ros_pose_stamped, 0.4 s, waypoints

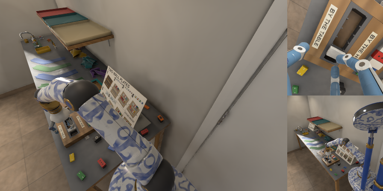R 594 191 92, 1 0 -100, 0 -100 0, 48, tips 0 -63 147, 10 5 147, -19 11 149. Base. Head -39 45. Camera 4 100 743, 55 -44 -70, -63 -78 0
pose: {position: {x: 0.5945, y: 0.1908, z: 0.0925}, orientation: {x: -1.000, y: -0.002, z: -0.005, w: 0.001}}
gripper: {position: 0.0476}
thumb: {thumb_x: 0.0000, thumb_y: -0.0629, thumb_z: 0.1467}
index: {index_x: 0.0095, index_y: 0.0053, index_z: 0.1471}
middle: {middle_x: -0.0188, middle_y: 0.0107, middle_z: 0.1493}
base: {forward: 0.0000, left: 0.0000, turn_left: 0.000}
head: {pan: -0.677, tilt: 0.782}

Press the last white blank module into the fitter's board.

gripper: {position: 0.0395}
thumb: {thumb_x: 0.0000, thumb_y: -0.0632, thumb_z: 0.1466}
index: {index_x: 0.0085, index_y: 0.0047, index_z: 0.1468}
middle: {middle_x: -0.0085, middle_y: 0.0047, middle_z: 0.1466}
base: {forward: 0.0000, left: 0.0001, turn_left: 0.001}
